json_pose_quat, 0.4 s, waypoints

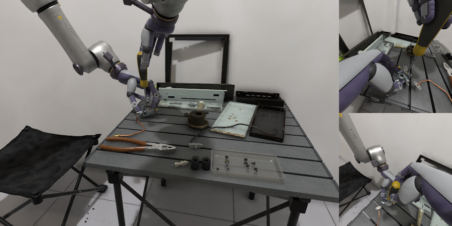R 572 27 181, -17 27 -95, 68 73 9, 19, tips 14 33 137, 24 69 138, 6 67 137, -11 28 71. L 601 62 23, -30 -55 -78, -88 48 0, 30, tips 17 -29 136, 24 -73 137, 6 -79 137, -11 -28 70. Camera 145 -487 320, 66 63 -40, 69 -72 -1
{"right": {"position": [0.572, 0.027, 0.181], "rotation": [0.128, -0.357, -0.920, -0.098], "gripper": 0.019, "thumb": [0.014, 0.033, 0.137], "index": [0.024, 0.069, 0.138], "middle": [0.006, 0.067, 0.137], "ring": [-0.011, 0.028, 0.071]}, "left": {"position": [0.601, 0.062, 0.023], "rotation": [0.285, 0.482, -0.811, 0.168], "gripper": 0.030, "thumb": [0.017, -0.029, 0.136], "index": [0.024, -0.073, 0.137], "middle": [0.006, -0.079, 0.137], "ring": [-0.011, -0.028, 0.070]}}

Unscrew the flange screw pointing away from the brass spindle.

{"right": {"position": [0.574, 0.028, 0.182], "rotation": [0.131, -0.201, -0.968, -0.072], "gripper": 0.004, "thumb": [0.014, 0.048, 0.132], "index": [0.024, 0.062, 0.137], "middle": [0.005, 0.059, 0.134], "ring": [-0.011, 0.028, 0.072]}, "left": {"position": [0.599, 0.061, 0.018], "rotation": [0.288, 0.480, -0.811, 0.168], "gripper": 0.015, "thumb": [0.014, -0.049, 0.130], "index": [0.025, -0.069, 0.136], "middle": [0.004, -0.062, 0.131], "ring": [-0.011, -0.028, 0.071]}}
